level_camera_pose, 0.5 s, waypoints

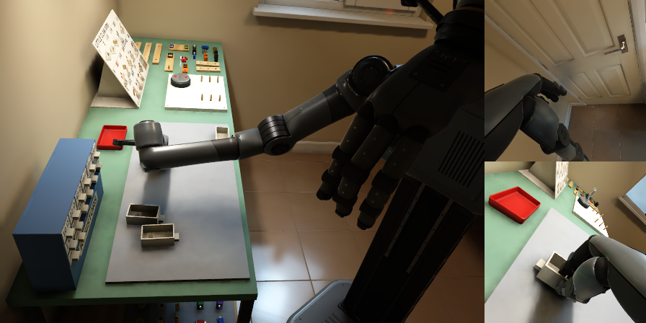R -205 763 963, 0 99 10, 3 -10 99, 1, tips 16 37 124, 24 55 125, 6 54 125, -13 40 67. L 159 232 302, 0 100 0, 75 0 66, 96, tips 17 13 122, 29 -106 123, 6 -107 125, -18 -107 121. Camera 812, 6 61 79, 99 -11 0
R449691491500599510503490599001t500500500i500500500m500500500r500500500 L540558326500600500575500566096t500500500i500500500m500500500r500500500

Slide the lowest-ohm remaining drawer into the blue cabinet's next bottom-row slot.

R450689492497599510469490594000t506538480i499483491m500480489r500500495
